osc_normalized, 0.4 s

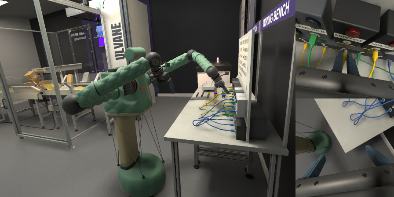R 522 -460 1163, 12 40 -91, 96 -30 0, 110. L 869 87 1024, 57 1 -82, 2 -100 0, 12. Base. Camera 869 -1405 1374, -43 87 -24, 90 42 -10

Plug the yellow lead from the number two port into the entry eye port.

[0.003, -0.001, -0.002, 0.000, 0.000, 0.000, -1.00, 0.083, 0.000, 0.000, 0.000, 0.000, 0.000, 1.00, 0.000, 0.000, 0.000]
